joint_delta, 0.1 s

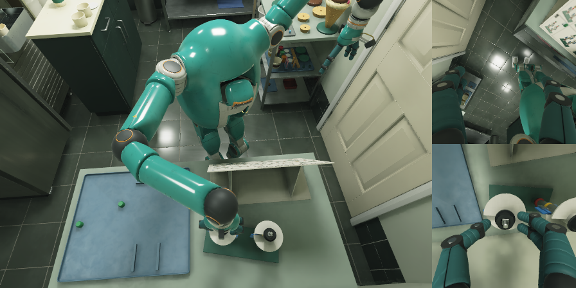R joints 90 70 -68 75 97 -98 -29, 528 -360 244, 0 0 -100, 58 82 0, 45, tips 0 -31 145, 12 31 147, -12 31 147. L joints 8 133 20 115 -43 87 -56, 300 321 360, 0 0 -100, 0 -100 0, 126, tips 0 75 145, 12 -74 147, -12 -74 147. Torso joints 485. Base. Camera 636 -428 939, -44 26 -86, 56 83 -3

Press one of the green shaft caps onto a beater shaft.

R510502505498503486500501t500500500i500500500m500500500 L501499500500500500500500 B500500500
